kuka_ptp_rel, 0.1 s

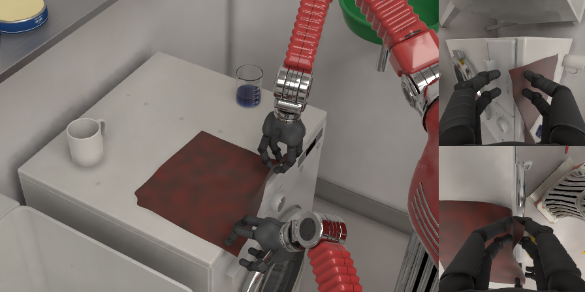R joints -16 121 5 141 -90 57 105, 326 -344 900, 5 -6 -100, -71 70 -8, 0, tips 18 -4 147, 18 6 147, -18 8 148, -18 -7 147. L joints 59 12 -79 111 -156 70 46, 463 -161 848, 49 -54 -69, 46 -51 73, 39, tips 18 28 146, 18 -28 147, -18 -28 147, -18 27 147. Torso joints 386. Camera 745 720 1973, -19 -72 -67, -97 24 1

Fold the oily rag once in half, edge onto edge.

R: GRIP(0.2)
L: PTP_REL {A1 0.07, A2 -0.12, A3 0.05, A4 -0.31, A5 0.12, A6 -0.14, A7 -0.13}
